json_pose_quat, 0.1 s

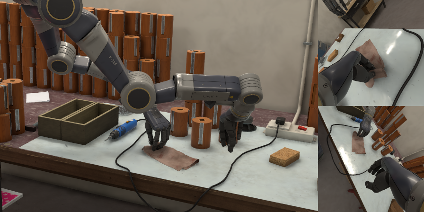R 583 -225 153, 5 -1 -100, 22 98 0, 29, tips 15 25 124, 21 69 125, 4 69 126, -13 69 122, -27 71 110. L 500 132 18, 0 0 -100, -29 96 0, 0, tips 14 -38 124, 22 -50 126, 4 -51 125, -13 -47 122, -28 -49 109. Camera -196 -1437 718, 39 87 -30, 92 -40 4
{"right": {"position": [0.583, -0.225, 0.153], "rotation": [0.025, 0.109, 0.994, -0.002], "gripper": 0.029, "thumb": [0.015, 0.025, 0.124], "index": [0.021, 0.069, 0.125], "middle": [0.004, 0.069, 0.126], "ring": [-0.013, 0.069, 0.122], "little": [-0.027, 0.071, 0.110]}, "left": {"position": [0.500, 0.132, 0.018], "rotation": [0.001, 0.144, -0.990, 0.001], "gripper": 0.000, "thumb": [0.014, -0.038, 0.124], "index": [0.022, -0.050, 0.126], "middle": [0.004, -0.051, 0.125], "ring": [-0.013, -0.047, 0.122], "little": [-0.028, -0.049, 0.109]}}

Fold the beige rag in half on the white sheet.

{"right": {"position": [0.584, -0.225, 0.152]}, "left": {"position": [0.498, 0.135, 0.014], "rotation": [0.002, 0.144, -0.990, 0.000], "thumb": [0.016, -0.046, 0.122], "index": [0.021, -0.045, 0.124], "middle": [0.004, -0.050, 0.124], "ring": [-0.013, -0.048, 0.121], "little": [-0.027, -0.049, 0.109]}}
